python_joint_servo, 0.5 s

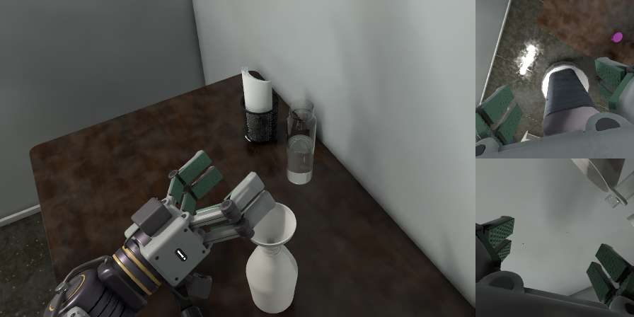R joints 59 112 -89 136 -42 -66 103, 482 -568 294, 87 -45 20, 49 77 -41, 112. L joints 126 15 -91 76 -57 106 -115, 507 -18 491, 0 0 -100, 0 -100 0, 112. Torso joints 202. Camera 145 -721 711, 63 28 -72, 33 -94 -8
right.servo_j([1.023, 1.951, -1.561, 2.369, -0.741, -1.159, 1.799])
right.gripper.move(0.112)
left.servo_j([2.207, 0.265, -1.591, 1.330, -0.997, 1.847, -2.002])
left.gripper.move(0.112)
torso.move(0.202)

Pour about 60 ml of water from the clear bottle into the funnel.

right.servo_j([0.997, 1.893, -1.450, 2.406, -0.566, -1.210, 1.320])
